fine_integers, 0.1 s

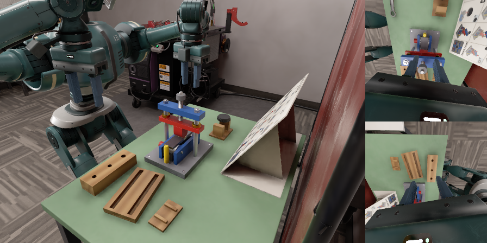R 364 -269 300, 0 0 -100, -97 -24 0, 50. L 463 49 271, 1 0 -100, 99 -15 1, 37. Base. Camera 827 -572 522, -47 74 -49, 84 54 1
36423,-26851,30048,-24690,19346,-2,5013,46343,4912,27113,23776,20471,92,3724,0,0,0

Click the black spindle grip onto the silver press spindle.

36436,-26831,30047,-24694,19352,-5,5013,47433,8426,25913,23506,20781,93,5024,6,5,1
